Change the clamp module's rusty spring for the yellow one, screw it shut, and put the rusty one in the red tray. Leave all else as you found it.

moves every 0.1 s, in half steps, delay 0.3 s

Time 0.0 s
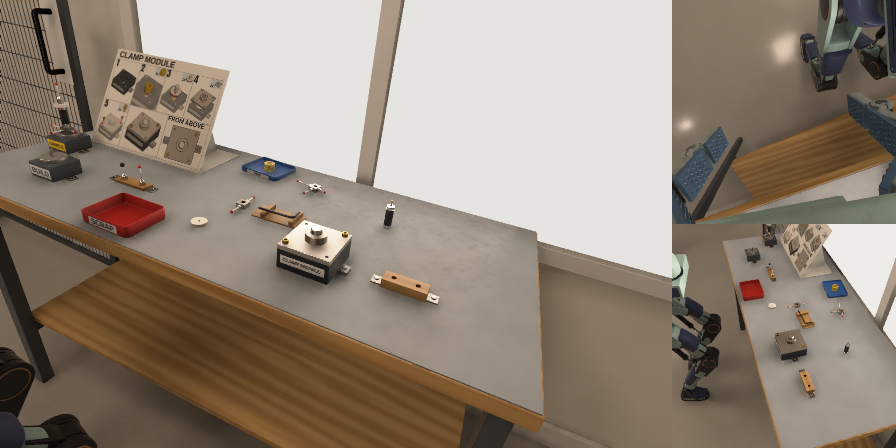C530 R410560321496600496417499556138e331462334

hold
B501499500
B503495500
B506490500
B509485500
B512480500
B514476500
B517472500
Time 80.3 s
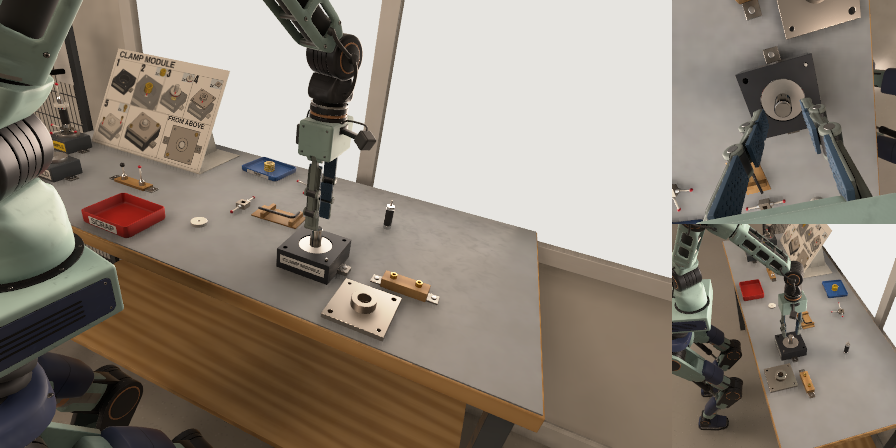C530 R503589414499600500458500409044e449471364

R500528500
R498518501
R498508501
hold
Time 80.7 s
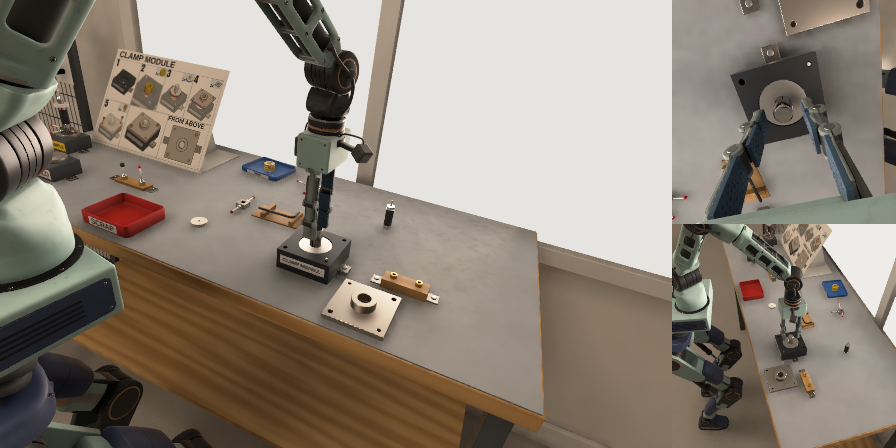C530 R503595415499600500458500409044e453473365

hold
R500500500500500500460
R500500500500500500460
R500500500500500500460
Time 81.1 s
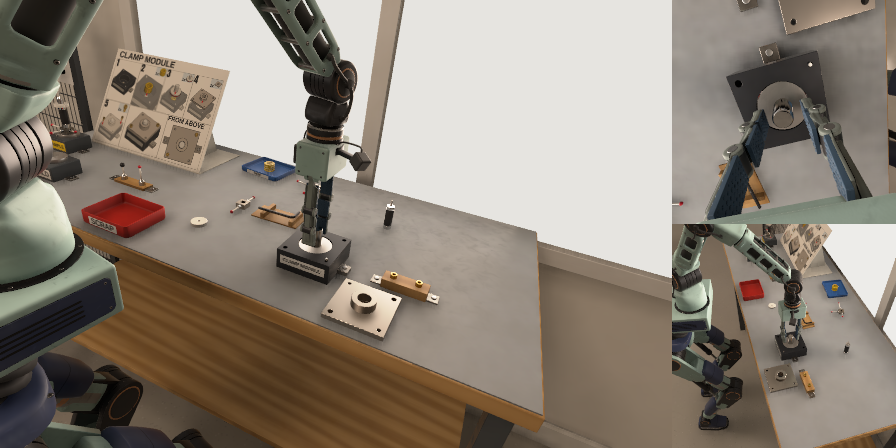C530 R502598415499600500458500409044e454474366

hold
hold
hold
hold
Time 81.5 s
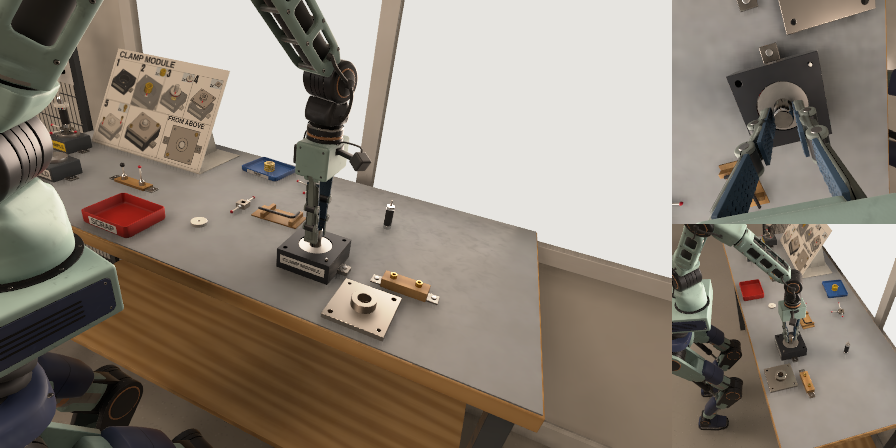C530 R502598415499600500458500409024e454474365

hold
R500492500
R500482500
R498466501
R494460502
R473464500
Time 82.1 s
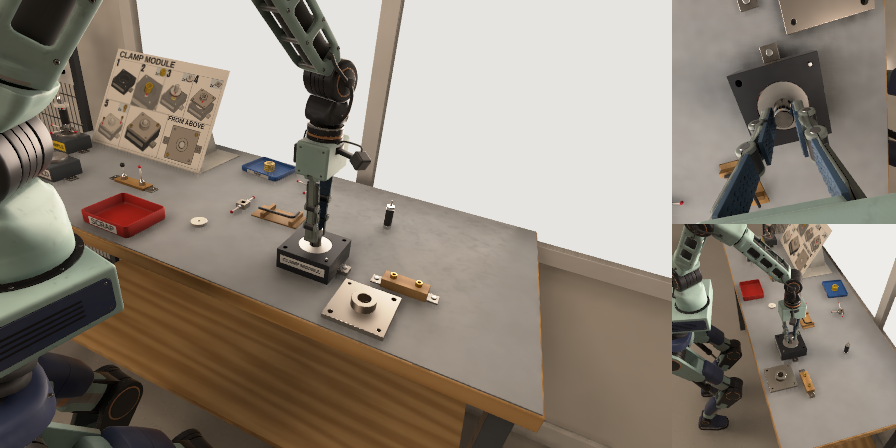C530 R502597415499600500458500409023e454474365

R448470497
R426478495
R416484495
R413498498
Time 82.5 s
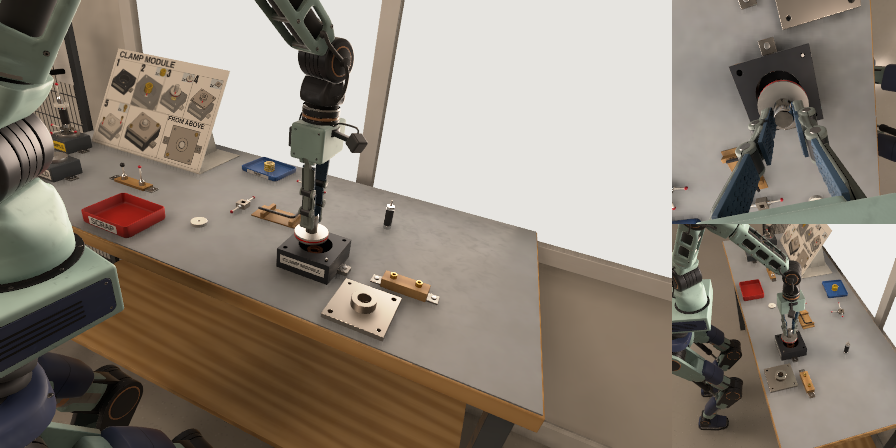C530 R498590415499600501458500409023e448470364

R414514499
R427538500
R443556501
R461560502
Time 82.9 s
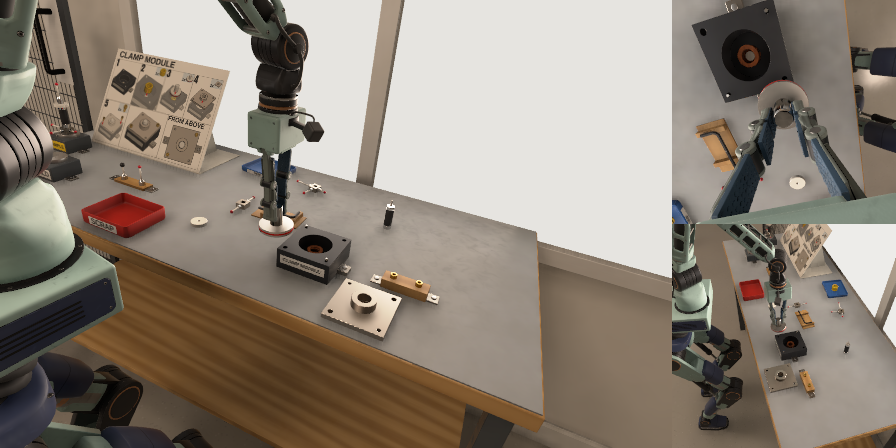C530 R480588414500600500458500409023e434464363

R478550501
R492538499
R498530497
R500516497
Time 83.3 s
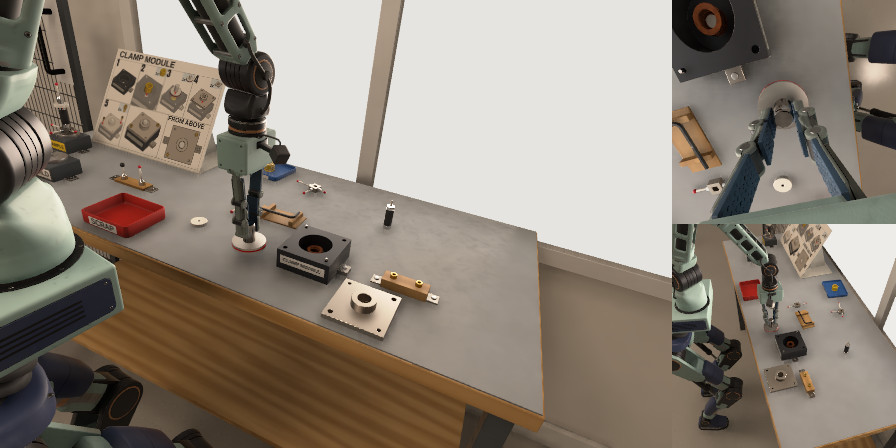C530 R469600415499600500458500409023e434464366

R500508497
hold
hold
R500504500500500500517
